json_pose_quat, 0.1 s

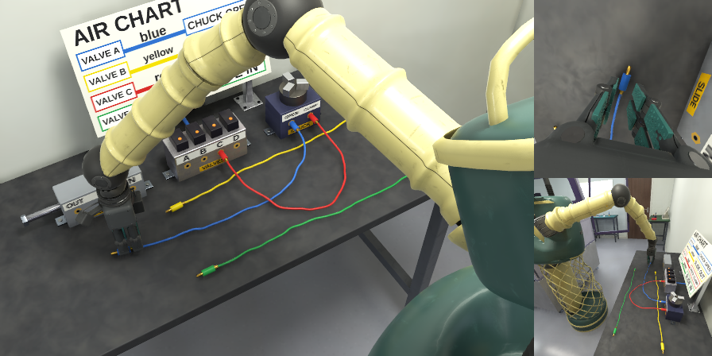R 836 -55 40, 0 0 -100, 87 -49 0, 26. Base. Camera 60 306 1131, 46 -47 -75, -73 -69 -2
{"arm": {"position": [0.836, -0.055, 0.040], "rotation": [0.000, 0.864, 0.504, -0.002], "gripper": 0.026}, "base": [0.000, 0.000, 0.000]}

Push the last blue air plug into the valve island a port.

{"arm": {"position": [0.836, -0.054, 0.022], "rotation": [0.000, 0.862, 0.507, -0.001]}}
